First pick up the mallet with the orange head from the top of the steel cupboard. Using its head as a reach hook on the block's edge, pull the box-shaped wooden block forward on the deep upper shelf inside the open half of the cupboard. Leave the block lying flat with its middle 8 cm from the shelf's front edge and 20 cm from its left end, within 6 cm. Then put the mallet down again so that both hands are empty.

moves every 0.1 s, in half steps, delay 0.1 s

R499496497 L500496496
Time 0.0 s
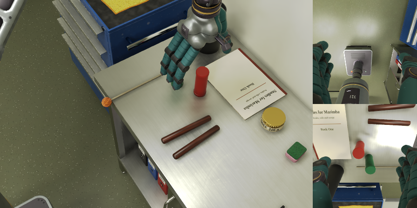C556 R533763472494600500415495447202t500381732i537616735m500616735r463616735e427636465 L278736502501600496583502556202t500620732i537383734m500383734r463383734e274608398

Ri500504499r500504499
R500496496i500517493r500517493 L499496497
Ri500528487r500528487
Ri500537478r500537478
Ri500527482r500527482
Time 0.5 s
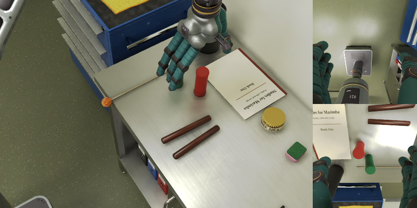C556 R533763472494600500415495447202t500381732i537638726m500616735r463638726e427636465 L278736502501600496583502556202t500620732i537383734m500383734r463383734e275608398

Ri500520485r500520485
Ri500511491r500511491
hold
R499496497t500501500
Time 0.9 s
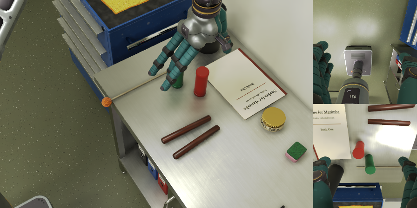C556 R533763472494600500415495447202t500380732i537663708m500616735r463663708e427636465 L278736502501600496583502556202t500620732i537383734m500383734r463383734e275608398

R491496496500496500500t500506500m500494500
R477496498500488500500t500512500m500489500
R463496496503478499500t500511500m500489500
R450496496500468500500t500510499m500489499
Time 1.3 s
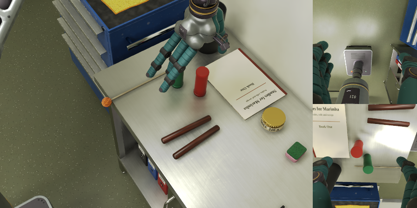C556 R531763472494600500418495443195t500386732i537664706m500610735r463664706e426635465 L278736502501600496583502556202t500620732i537383734m500383734r463383734e275608398

R442496495500464500500t500507499m500489499
R442498499500464500500t500506500m500489500
R443500498497464501500t500506500m500488500
R443502498497464503500t500507500m500487500
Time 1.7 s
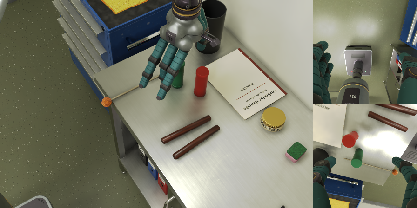C556 R519763472495600500436497424170t500397732i537664706m500596734r463664706e418625462 L278736502501600496583502556202t500620732i537383734m500383734r463383734e275608399

R442502499499464502500t500508500m500488500
R442502499499464502500t500508500m500488500
R441502497497464501500t500508500m500487500 L500496496
R441506499497464501500t500509500m500488500
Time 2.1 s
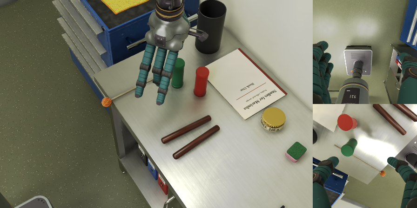C556 R505765472496600498464496407144t500406732i537664706m500579734r463664706e412617457 L278736502501600496583502556202t500620732i537383734m500383734r463383734e275608399

R442508499499464504500t500510500m500488500e479486492
R443506498499464504500t500510500m500488500
R443508498499466502500t500510500m500488500
R443512498499466502500t500510500m500488500
